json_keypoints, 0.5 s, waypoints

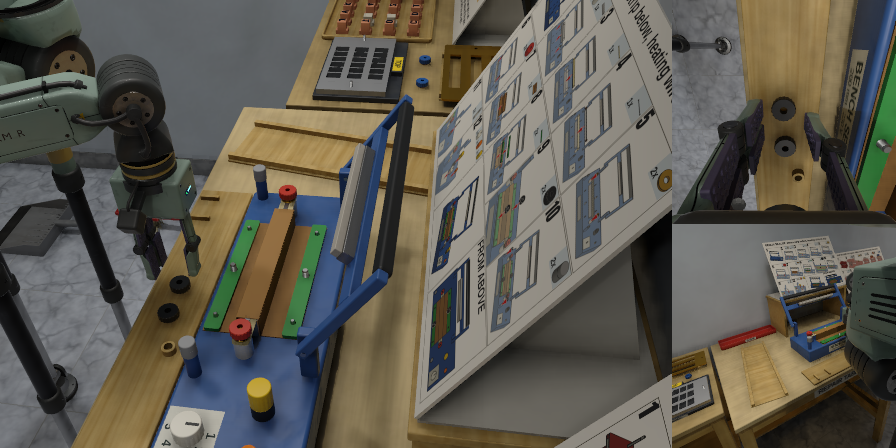R 467 -214 63, 0 0 -100, 100 -1 0, 39. Base. Camera 793 -821 660, -13 76 -64, 99 14 -4
{"arm": {"points": [467.1, -214.1, 182.6, 437.6, -213.8, 62.6, 496.8, -214.4, 62.6]}, "base": [0.0, 0.0, 0.000]}

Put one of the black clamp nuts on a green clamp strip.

{"arm": {"points": [466.8, -214.7, 149.9, 437.2, -214.4, 29.9, 496.4, -215.0, 29.9]}, "base": [0.0, -0.1, 0.000]}
